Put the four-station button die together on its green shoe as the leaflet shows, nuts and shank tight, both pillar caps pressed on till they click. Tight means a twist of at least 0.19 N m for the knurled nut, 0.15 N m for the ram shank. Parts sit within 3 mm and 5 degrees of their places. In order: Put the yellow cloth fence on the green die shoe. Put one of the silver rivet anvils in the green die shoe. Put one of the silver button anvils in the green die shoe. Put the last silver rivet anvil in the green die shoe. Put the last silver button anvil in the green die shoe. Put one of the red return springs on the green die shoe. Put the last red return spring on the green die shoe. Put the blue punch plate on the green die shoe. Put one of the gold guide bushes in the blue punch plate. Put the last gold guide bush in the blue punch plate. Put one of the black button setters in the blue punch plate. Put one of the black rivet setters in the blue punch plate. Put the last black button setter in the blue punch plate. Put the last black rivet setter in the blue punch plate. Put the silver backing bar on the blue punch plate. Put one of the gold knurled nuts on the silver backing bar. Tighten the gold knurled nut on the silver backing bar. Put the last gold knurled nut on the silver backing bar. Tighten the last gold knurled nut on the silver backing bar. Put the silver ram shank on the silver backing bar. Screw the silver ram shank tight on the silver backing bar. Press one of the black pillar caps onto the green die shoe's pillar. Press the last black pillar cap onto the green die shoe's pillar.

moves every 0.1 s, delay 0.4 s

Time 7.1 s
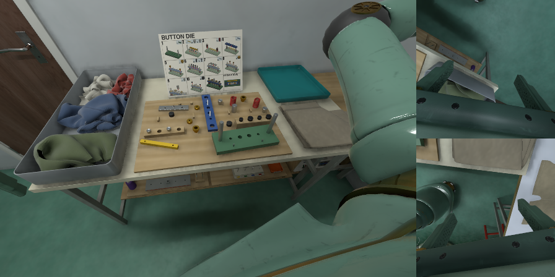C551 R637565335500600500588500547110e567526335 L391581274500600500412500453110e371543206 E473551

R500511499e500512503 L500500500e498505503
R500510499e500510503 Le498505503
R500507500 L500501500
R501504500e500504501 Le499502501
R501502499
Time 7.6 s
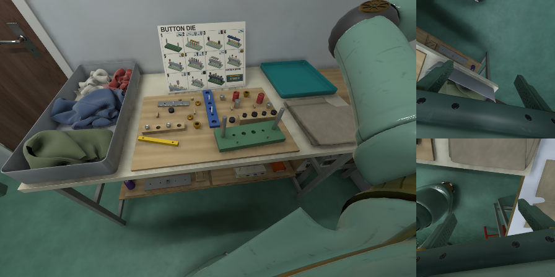C551 R639565332500600500588500547110e569525334 L393572271500600500412500453110e371538205 E473551

hold
hold
hold
hold
B502498498
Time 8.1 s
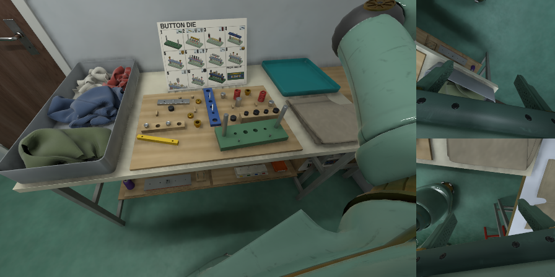C551 R640564330500600500588500547110e570525333 L394569269500600500412500453110e371537204 E473551

B505493494
B509488490
B512483485
B516479481
B519475478
B521471474
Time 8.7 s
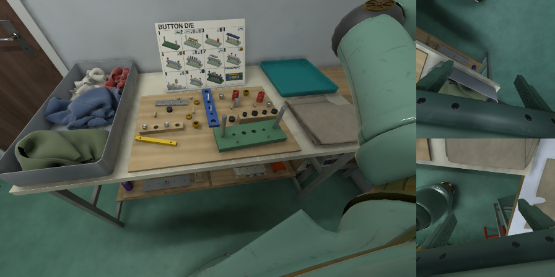C551 R640564330501600500588499547110e569525333 L394569270500600500412500453110e371537204 E473551

B523467471
B526465469
B527463468
B527462468
B527462468
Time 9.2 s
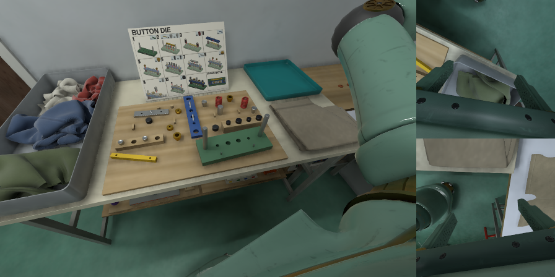C551 R640564330501600500588500547110e568525332 L394569269500600500412500453110e370537201 E473551

B526463468
B525465469
B524468471
B522471474
B519474477
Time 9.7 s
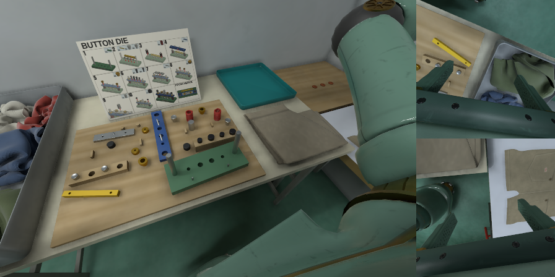C551 R640564330500600500588500547110e567525332 L394569269500600500412500453110e370537201 E473551

B516478481
B513483485
B509488489
B505493494
hold
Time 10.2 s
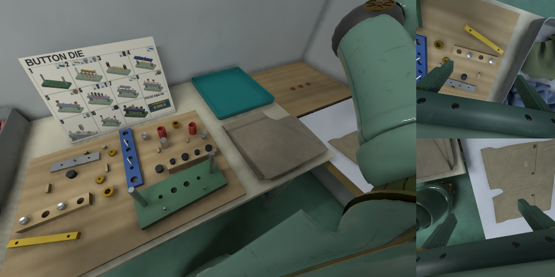C551 R640564330500600500588500547110e568525332 L394569269500600500412500453110e370537202 E473551

hold
hold
hold
hold
hold
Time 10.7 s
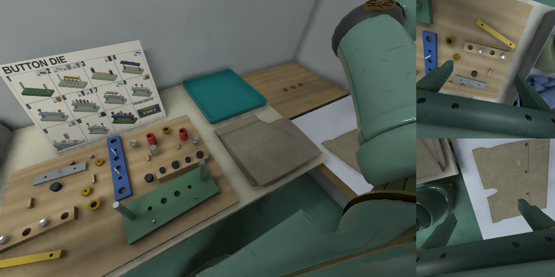C551 R640564330500600500588500547110e569525333 L394569269500600500412500453110e370537204 E473551

hold
E507500
E529499
E560499
E586498
E595498
